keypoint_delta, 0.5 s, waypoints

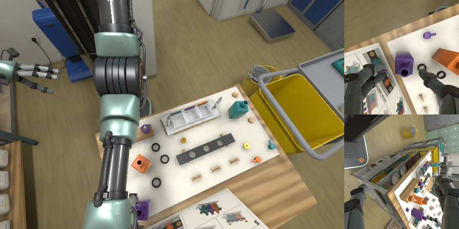R -413 498 320, 76 65 6, 65 -76 1, 126, tips 0 -75 146, 12 74 147, -12 74 147. L -84 533 -107, 1 100 1, 2 -1 100, 66, tips 0 42 146, 12 -41 146, -12 -41 147. Base. Camera 692, 5 92 38, 100 -5 0

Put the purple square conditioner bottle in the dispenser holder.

R510498504497501499499503499t500500500i500500500m500500500 L510500504497501504497500495t500500500i500500500m500500500 B498504500
